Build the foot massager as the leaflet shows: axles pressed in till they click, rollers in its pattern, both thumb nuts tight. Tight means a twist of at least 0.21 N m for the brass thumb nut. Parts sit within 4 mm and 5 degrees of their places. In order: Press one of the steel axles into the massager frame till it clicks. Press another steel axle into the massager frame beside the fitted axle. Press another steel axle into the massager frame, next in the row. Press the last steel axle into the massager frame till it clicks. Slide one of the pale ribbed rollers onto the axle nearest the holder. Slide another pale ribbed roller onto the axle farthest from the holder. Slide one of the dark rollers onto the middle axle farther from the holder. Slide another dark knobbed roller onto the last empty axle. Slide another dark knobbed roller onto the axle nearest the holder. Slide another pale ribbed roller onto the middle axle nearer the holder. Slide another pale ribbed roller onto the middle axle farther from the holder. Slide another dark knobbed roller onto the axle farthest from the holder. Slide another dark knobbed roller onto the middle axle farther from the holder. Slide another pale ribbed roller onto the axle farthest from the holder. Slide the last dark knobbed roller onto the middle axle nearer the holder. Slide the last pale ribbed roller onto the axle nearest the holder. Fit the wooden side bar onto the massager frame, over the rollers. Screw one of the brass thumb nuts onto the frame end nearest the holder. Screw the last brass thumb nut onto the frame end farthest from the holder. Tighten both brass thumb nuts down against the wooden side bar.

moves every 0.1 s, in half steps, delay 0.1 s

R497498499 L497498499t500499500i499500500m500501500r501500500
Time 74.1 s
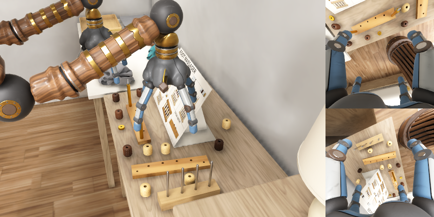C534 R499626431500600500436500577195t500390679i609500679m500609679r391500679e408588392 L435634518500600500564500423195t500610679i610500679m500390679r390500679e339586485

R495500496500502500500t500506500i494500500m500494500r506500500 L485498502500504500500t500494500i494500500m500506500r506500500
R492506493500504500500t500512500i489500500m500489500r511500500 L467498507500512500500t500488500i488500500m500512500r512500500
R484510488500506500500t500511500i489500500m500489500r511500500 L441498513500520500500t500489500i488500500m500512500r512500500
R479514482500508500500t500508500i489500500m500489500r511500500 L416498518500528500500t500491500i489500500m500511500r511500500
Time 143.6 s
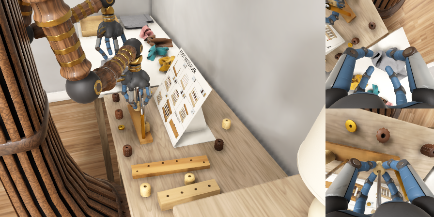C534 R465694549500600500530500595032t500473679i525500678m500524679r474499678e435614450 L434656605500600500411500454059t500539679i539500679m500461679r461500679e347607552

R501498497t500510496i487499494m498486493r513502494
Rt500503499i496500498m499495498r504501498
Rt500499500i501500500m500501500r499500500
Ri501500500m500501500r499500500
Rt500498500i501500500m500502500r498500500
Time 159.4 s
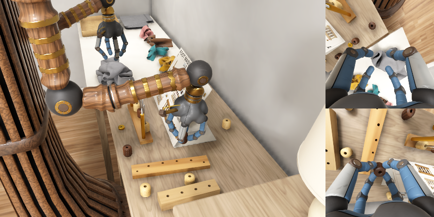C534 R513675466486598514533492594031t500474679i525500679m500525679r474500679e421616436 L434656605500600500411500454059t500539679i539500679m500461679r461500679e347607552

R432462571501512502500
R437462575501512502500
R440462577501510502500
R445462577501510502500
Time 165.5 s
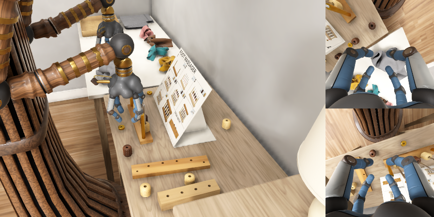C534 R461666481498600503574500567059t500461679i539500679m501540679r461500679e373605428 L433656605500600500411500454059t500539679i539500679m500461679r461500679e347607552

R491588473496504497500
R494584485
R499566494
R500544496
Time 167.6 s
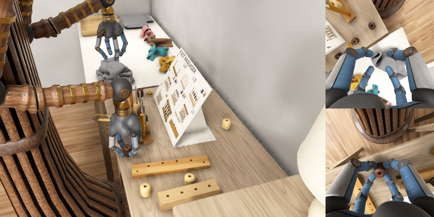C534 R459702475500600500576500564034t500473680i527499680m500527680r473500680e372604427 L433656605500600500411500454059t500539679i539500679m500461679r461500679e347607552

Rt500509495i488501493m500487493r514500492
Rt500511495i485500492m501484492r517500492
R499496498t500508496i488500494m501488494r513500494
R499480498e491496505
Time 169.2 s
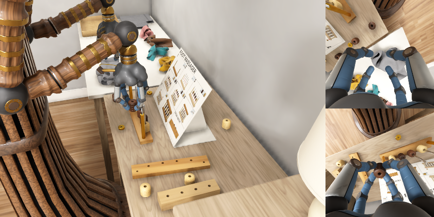C534 R468657493500600499576500564031t500474678i525499678m499525678r475500679e385610431 L433656605500600500411500454059t500539679i539500679m500461679r461500679e347607552

R541498573
R528508553
R516514532
R506516515
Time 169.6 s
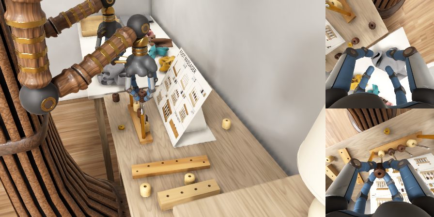C534 R476657507500600499577501564031t500474678i525499678m499525678r475500679e404614437 L434656605500600500411500454059t500539679i539500679m500461679r461500679e347607552

R501512502
R498506497
R499504498
R499502498502500499500
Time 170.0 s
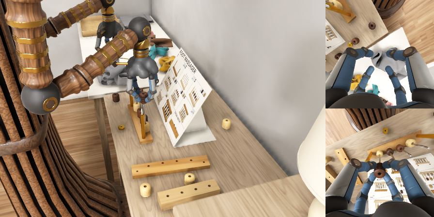C534 R477660508500600499576501564031t500474678i525499678m499525678r475500679e406615437 L433656605500600500411500454059t500539679i539500679m500461679r461500679e347607552

hold
Ri484501492m502484492
hold
hold
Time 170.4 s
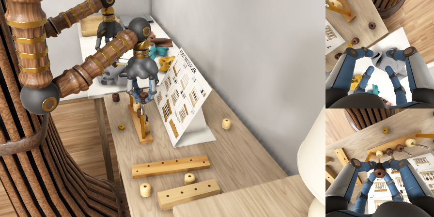C534 R477660508500600500576500564031t500474678i525499678m500525678r475500679e405615437 L434656605500600500411500454059t500539679i539500679m500461679r461500679e347607552

R498510497
R497520495
R497520495
R498520497
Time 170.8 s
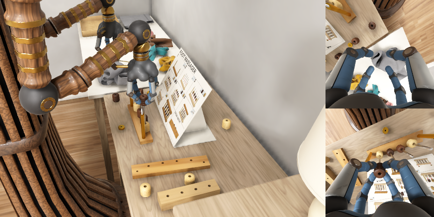C534 R477663508500600500576500565031t500474678i525499678m500525678r475500679e404614437 L434656605500600500411500454059t500539679i539500679m500461679r461500679e347607552

R496536497
R497556499
R499572498
R499578498
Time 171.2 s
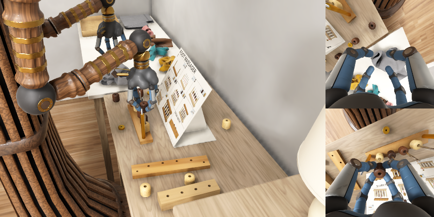C534 R477673508500600500576500564031t500474678i525499678m500525678r475500679e403614436 L434656605500600500411500454059t500539679i539500679m500461679r461500679e347607552

R499570498
R498554497
R498528497
hold
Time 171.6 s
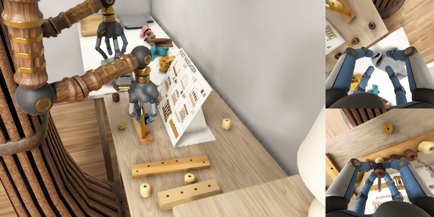C534 R477687508500600500576500564031t500474678i525499678m500525678r475500679e402614436 L434656605500600500411500454059t500539679i539500679m500461679r461500679e347607552

hold
hold
hold
R499500498t500506497i492501496m500492496r509499495
R499502498t500501500i499500500m500499500r501500500
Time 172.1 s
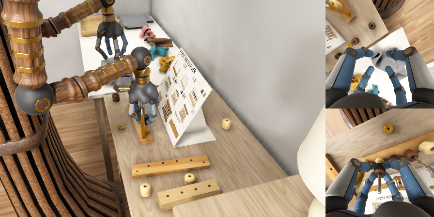C534 R476687508500600500576500564031t500474678i525499678m500525678r475500679e401614436 L434656605500600500411500454059t500539679i539500679m500461679r461500679e347607552

R499500498t500499500i501500500m500501500r499500500
R499496498t500498500i501500500m500501500r499500500
R499496498t500498499i502500499m500502499r498500499
R499492498t500497499i502500499m500502499r498500499
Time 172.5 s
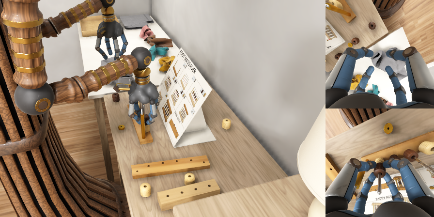C534 R477687508500600500576500564036t500472679i528499679m500527679r473500679e401614436 L434656605500600500411500454059t500539679i539500679m500461679r461500679e347607552

R499478498t500492500i509500500m500509500r490500500
R498458497t500490501i511501501m500511501r489500501
R497432495
R498414492r495500500
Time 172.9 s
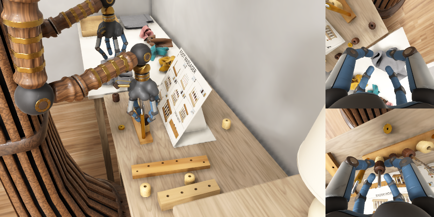C534 R476680508500600500576500564054t500463679i536500679m500536679r464500679e401614436 L434656605500600500411500454059t500539679i539500679m500461679r461500679e347607552

R500412479500502500500
R501422465498504501500
R501442444499506503500
R503466427499508503500
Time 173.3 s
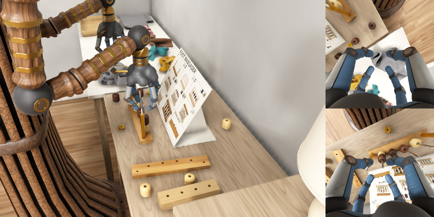C534 R477662503501600501578499563058t500461679i539500679m500539679r461500679e399614435 L434656605500600500411500454059t500539679i539500679m500461679r461500679e347607552

R502490409498510501500
R502510398497512499500e439484493
R503520395499514498500
R501526396500512500500
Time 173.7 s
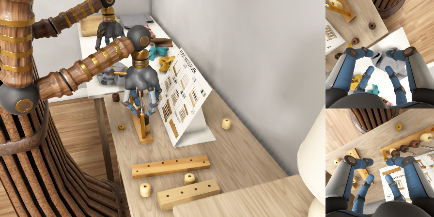C534 R477661486500600501582500558058t500461679i539500679m500539679r460500679e390611434 L434656605500600500411500454059t500539679i539500679m500461679r461500679e347607552

R503528395498512501500
R504528397497512499500
R502528398497512499500
R503530400497512499500e479490491
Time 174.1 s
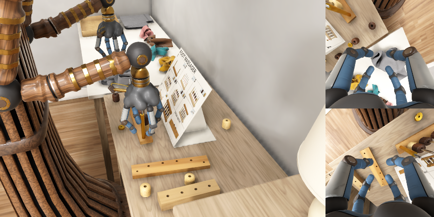C534 R478667463500600501587500550058t500461679i539500679m500539679r460500679e380608433 L433656605500600500411500454059t500539679i539500679m500461679r461500679e347607552

R503532400497512499500e484494493
R501536401500512500500e489496488
R502542402500512500500e493496488
R504548410499510498500
